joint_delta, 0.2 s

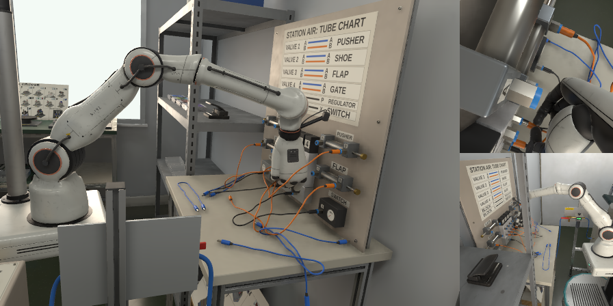R joints 24 37 68 -7 81 60, 749 -179 981, 38 69 -62, -15 -61 -78, 0, tips 24 52 154, 26 77 157, 10 64 88, -14 61 79, -31 60 72. Torso joints 463. Base. Camera 74 -988 1311, 46 85 -24, 88 -46 8

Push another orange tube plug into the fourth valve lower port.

R499502496500501500500t503515492i503485491r500500500l501499501 B500500500
